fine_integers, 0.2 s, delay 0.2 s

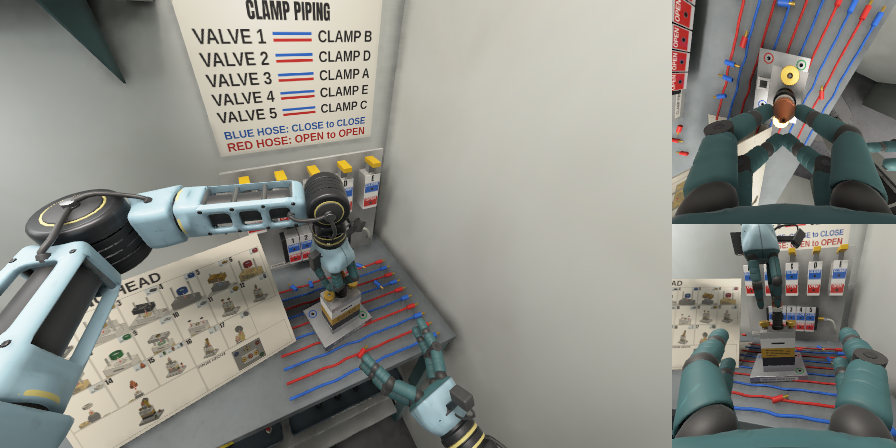R 357 -65 1011, 76 64 7, 64 -77 0, 112, tips 19 -66 131, 19 66 131, -19 66 131, -19 -66 131. L 461 69 1052, 9 -4 -100, -61 -79 -2, 19, tips 19 17 131, 19 -18 131, -19 -7 130, -19 4 130. Base. Camera 137 13 1470, 77 12 -62, 16 -99 0
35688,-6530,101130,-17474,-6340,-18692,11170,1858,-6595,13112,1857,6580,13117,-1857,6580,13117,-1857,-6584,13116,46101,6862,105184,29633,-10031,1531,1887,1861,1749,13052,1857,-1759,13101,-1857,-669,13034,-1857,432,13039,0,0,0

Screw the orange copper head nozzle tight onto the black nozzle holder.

35692,-6536,101122,-17474,-6342,-18698,11170,1858,-6583,13116,1857,6567,13123,-1857,6567,13123,-1857,-6567,13123,47121,7610,105125,25169,-18109,1371,397,1863,801,12736,1857,-286,12570,-1857,823,12287,-1857,-1033,12275,3,2,1
